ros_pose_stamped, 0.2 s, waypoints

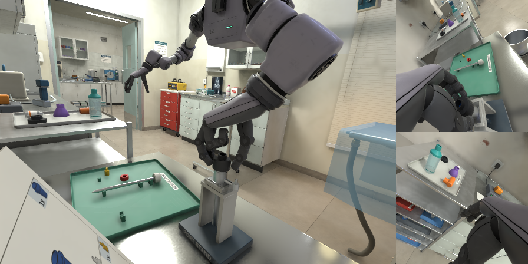R 344 -388 240, 0 0 -100, 100 0 0, 96, tips 15 -12 123, 26 105 124, 5 106 125, -16 106 122, -40 102 103. L 481 517 178, 0 0 -100, -45 89 0, 34, tips 15 -23 124, 23 -71 125, 5 -72 125, -12 -43 56, -28 -40 51. Base. Camera 735 779 327, -57 -78 -26, -82 57 7
right_pose: {position: {x: 0.3441, y: -0.3884, z: 0.2398}, orientation: {x: 0.707, y: 0.707, z: 0.000, w: 0.000}}
right_gripper: {position: 0.0960}
right_thumb: {thumb_x: 0.0150, thumb_y: -0.0120, thumb_z: 0.1231}
right_index: {index_x: 0.0259, index_y: 0.1054, index_z: 0.1244}
right_middle: {middle_x: 0.0050, middle_y: 0.1062, middle_z: 0.1253}
right_ring: {ring_x: -0.0161, ring_y: 0.1062, ring_z: 0.1217}
right_little: {little_x: -0.0397, little_y: 0.1020, little_z: 0.1032}
left_pose: {position: {x: 0.4810, y: 0.5174, z: 0.1784}, orientation: {x: -0.234, y: 0.972, z: -0.001, w: 0.001}}
left_gripper: {position: 0.0339}
left_thumb: {thumb_x: 0.0151, thumb_y: -0.0226, thumb_z: 0.1238}
left_index: {index_x: 0.0227, index_y: -0.0712, index_z: 0.1251}
left_middle: {middle_x: 0.0050, middle_y: -0.0716, middle_z: 0.1251}
left_ring: {ring_x: -0.0118, ring_y: -0.0428, ring_z: 0.0556}
left_little: {little_x: -0.0277, little_y: -0.0401, little_z: 0.0509}
base: {forward: 0.0000, left: 0.0000, turn_left: 0.000}

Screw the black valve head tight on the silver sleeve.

right_pose: {position: {x: 0.3440, y: -0.3884, z: 0.2398}, orientation: {x: 0.707, y: 0.707, z: 0.000, w: 0.000}}
left_pose: {position: {x: 0.4810, y: 0.5173, z: 0.1784}, orientation: {x: -0.234, y: 0.972, z: -0.001, w: 0.001}}
left_gripper: {position: 0.0503}
left_thumb: {thumb_x: 0.0152, thumb_y: -0.0152, thumb_z: 0.1238}
left_index: {index_x: 0.0237, index_y: -0.0795, index_z: 0.1252}
left_middle: {middle_x: 0.0050, middle_y: -0.0808, middle_z: 0.1250}
left_ring: {ring_x: -0.0117, ring_y: -0.0397, ring_z: 0.0623}
left_little: {little_x: -0.0267, little_y: -0.0380, little_z: 0.0567}
